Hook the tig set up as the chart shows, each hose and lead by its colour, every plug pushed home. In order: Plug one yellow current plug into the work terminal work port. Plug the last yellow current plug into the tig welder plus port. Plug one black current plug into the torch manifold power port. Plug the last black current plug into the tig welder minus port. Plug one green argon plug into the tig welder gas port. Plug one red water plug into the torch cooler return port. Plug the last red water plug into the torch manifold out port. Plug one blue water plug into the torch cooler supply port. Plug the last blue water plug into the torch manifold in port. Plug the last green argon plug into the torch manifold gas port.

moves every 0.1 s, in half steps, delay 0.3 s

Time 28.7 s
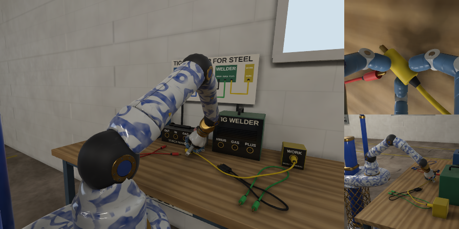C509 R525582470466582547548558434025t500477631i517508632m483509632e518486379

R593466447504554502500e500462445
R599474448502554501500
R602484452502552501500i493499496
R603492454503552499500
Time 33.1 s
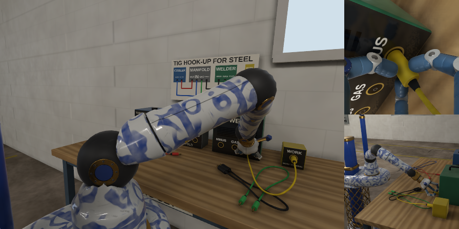C509 R600576458542556571470583452017t500486626i516508631m485509631e547500348

R498496504i500501500m499500500
R497492501t500498500i501501500m499501500
R495486496t500497501i500501500m498501500
R489476486t500496500i501501499m497502499
R478464472i501501499m497502500
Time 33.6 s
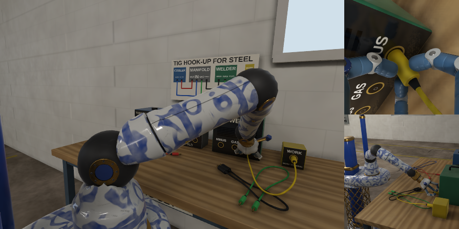C509 R600575458542556571471583452019t500486626i518509632m484509631e547500347

R467458459497498501500t500498500i501501499
R448460439489492504500t500497503i501501500m498502501
R431466422479484506500t500496504i501501501
R421482412476478508500t500495505m498501502
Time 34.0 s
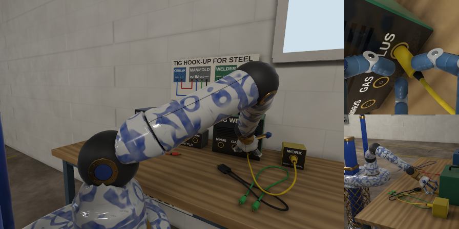C509 R597570455542556572471583452025t500482626i520510631m482510631e545496344

R416500412473476509500i501501501
R414520416472472511500t500497502i501501501
R413532424473470514500
R425544439475472515500t500499501e462474515
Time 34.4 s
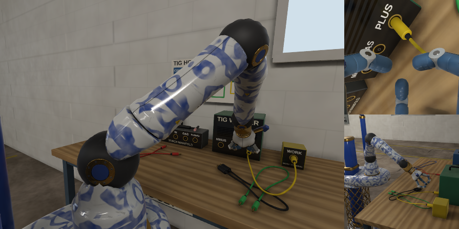C509 R584564440534564569474577441030t500478630i521511632m480512632e533477337

R441550458479476512500e488494516
R460550476485484508500e506506514
R477542493494492504500e517514511
R491526500e513512504
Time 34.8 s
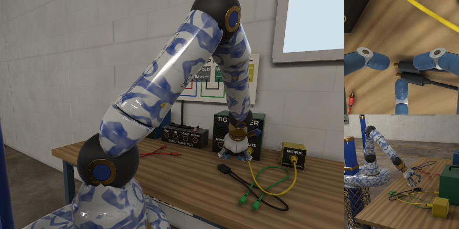C509 R567570424516578561483563424033t500475632i521512632m479512633e521467338

Re505504503
hold
hold
R493512505
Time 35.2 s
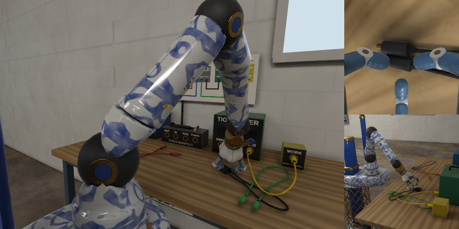C509 R561579421510582557486558419033t500475633i521512633m479512633e523469339

R487522509
R489528508
R496526503
R498520499
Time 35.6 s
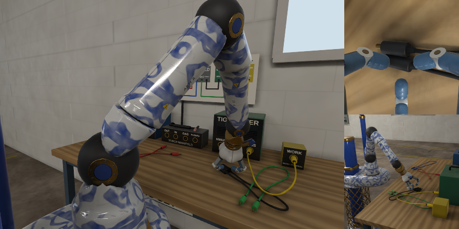C509 R560580422510582557486558419033t500475633i521512633m479512633e524469340

R500514500500498500500
R499510502500488500500i500501500
R499506506500478500500
R499504511501466503500i500502501
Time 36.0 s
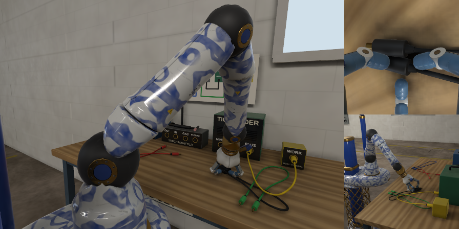C509 R559585423510582557486558419033t500475633i522512632m479512633e528473340

R498506513501456503500
R499506511501452503500
R499506511501454503500
R499508511501460503500i501502502e529532505
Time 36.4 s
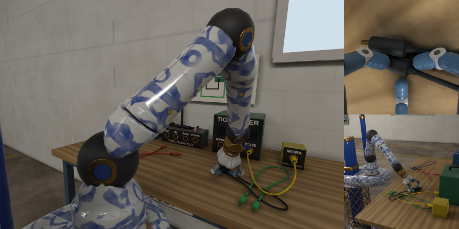C509 R559586423502582557498557418033t500475633i521512632m479512633e529474341

R499508511503468504500
R498508508503480504500i502502502
R499508506
Rm500501500
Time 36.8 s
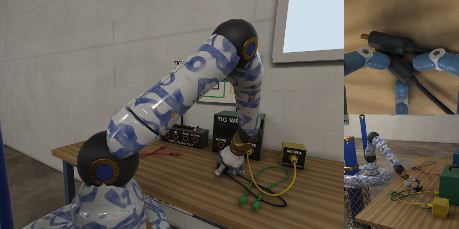C509 R558586424485583554524556421033t500475633i520512632m479512633e533478343

Ri503502503
Ri504502503
R498508508
R497508512t500503500i500500502m503498500
Rt500505500i497498501m505497500
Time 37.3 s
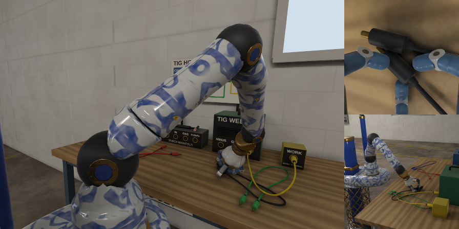C509 R558586425481582554530557423033t500475633i520512632m478513633e534480343

Rt500505500
Rt500499500i496498500m500500499
Ri495498500
Ri495498500
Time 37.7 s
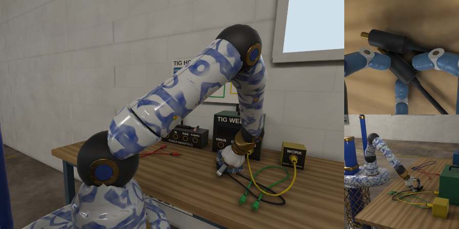C509 R558586425481582554530557423030t500477633i520511633m480512634e534480343

Rt500501500i498500499m503498499
Rt500504499i496499497m507496497
Ri496500497
hold
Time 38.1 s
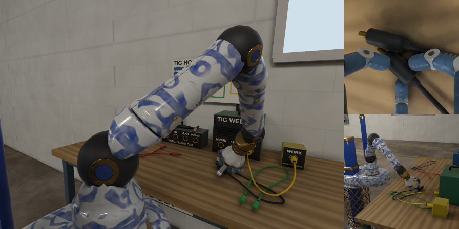C509 R558586426481582554530557424028t500476632i517508633m480512633e535480343

R496506503499498502500
hold
hold
R497498501
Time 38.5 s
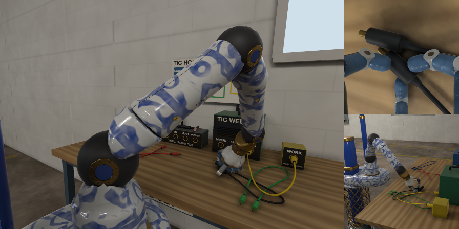C509 R558586426480582554530558424025t500477632i516507631m482510632e535480343

R496490503
R495476506t500503499i495499498m505498497
R492462512m506498497
R483450525500508500500m506498498
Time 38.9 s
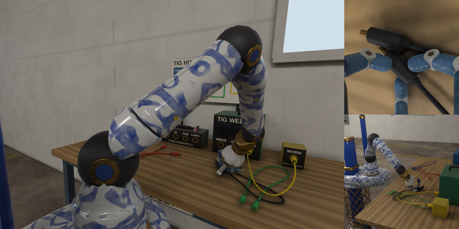C509 R558586426480582554530557424023t500479631i516508631m482509632e535480343

R471446541502518501500i496499498m505499498
R453448564504534502500i495499498m505498498
R442456583504546502500
R434468594504552500500i494498497m505498497
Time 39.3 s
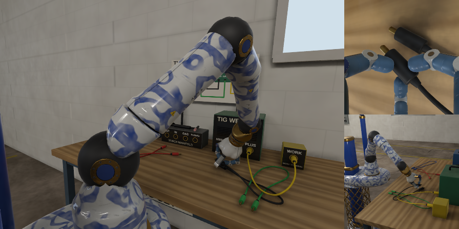C509 R555577430482582554527558423022t500481631i516508632m483509632e530476345

R434480599503550499500t500501500i493498497m506497497
R437492601503548499500t500502499i493498496m507497496
R442500601504546497500i492498496
R452508594504546495500
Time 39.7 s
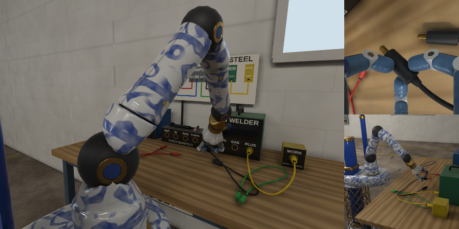C509 R543569448499580560500560420021t500481630i517508632m483509632e517468352

R461512588504544495500t500501500
R470516583504540495500
R480522582503532495500
R491524573503520495500
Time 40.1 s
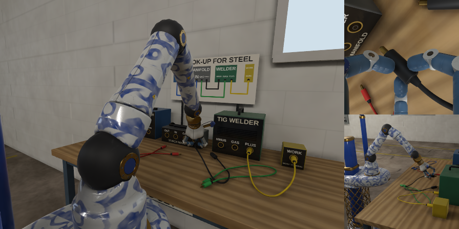C509 R532569468519578559475562426020t500482630i516507632m483508632e498467371

R502522555e449558555
R509518531e474540534
R504510515e489520517
Ri492499495e500506504
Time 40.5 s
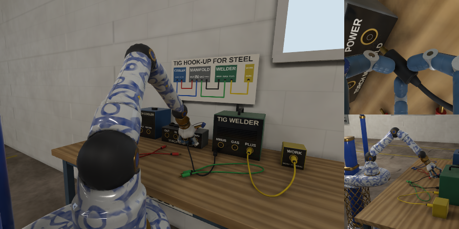C509 R528574484531577556462564433020t500482630i516507632m483508632e475478390

Rt500499501i494501497m505498498
hold
hold
Rt500499501i495501498m504499498
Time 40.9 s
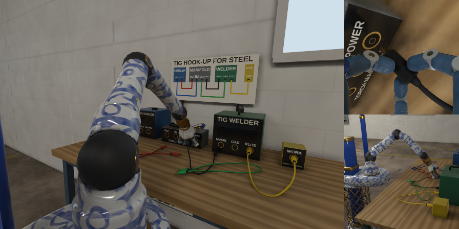C509 R528576487531577556462564433020t500482630i516507632m483508632e472484394

Rt500498501i496501498
R503498499500502500500
Rt500499500i497500498
hold
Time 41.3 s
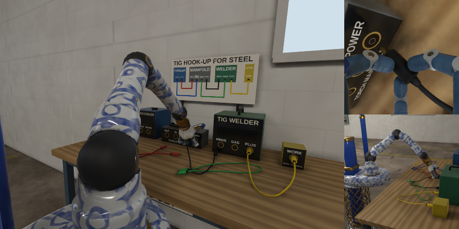C509 R528576487531576556463564433021t500481631i516508632m483508632e472484394

hold
Rm503499499
hold
R500500504
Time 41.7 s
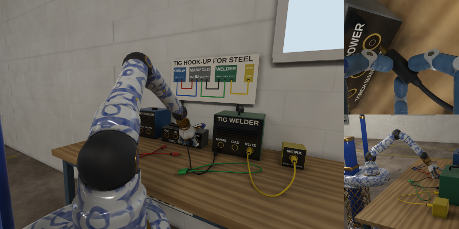C509 R529576486532576556462564434022t500480631i517508632m483509632e472484394

R502500514
R501500516
R502498514
R505498512
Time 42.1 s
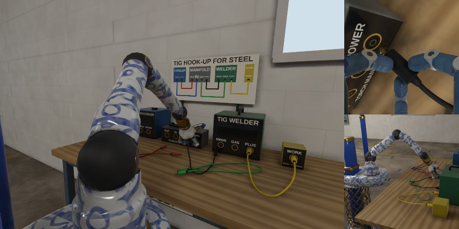C509 R529575487532576556462564434022t500480631i517508632m483509632e471484395

R507500512
R509500513
R506496514499502502500
R505498509497502501500
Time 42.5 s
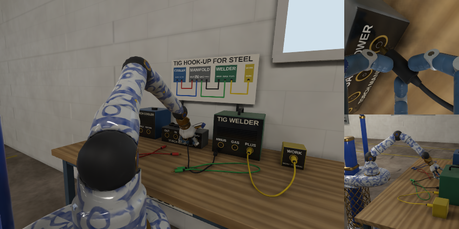C509 R529576490532577556462564433022t500480631i517508632m483509632e471487397

hold
Rt500501500i495499498m504499498
Ri495498497m505498497
Rt500502499i494498497m506498497
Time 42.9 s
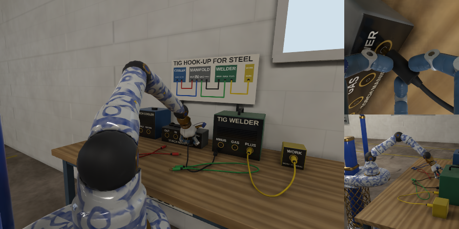C509 R531575492532577555461563433023t500480631i517508632m483509632e470490399

Rt500502499i493497497m506497497
R501500503
R502500505503502499500t500505498i488495493m511494493
R505500509506504496500t500509494i482491487m518491487
R504500511515502492500t500512493i479489483m521489483
R505504509522500486500t500511493i477488480m524488480
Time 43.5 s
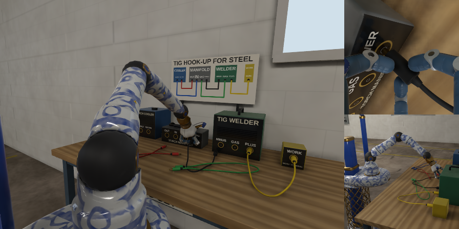C509 R531575493532577555461563433021t500482631i517508632m483509632e470490399

R505504504525500485500t500507498i476490480
R504500506523500485500t500505500i475490479m524488479e609476469
R505496512522500486500t500503502
R507494517515498492500m524488479
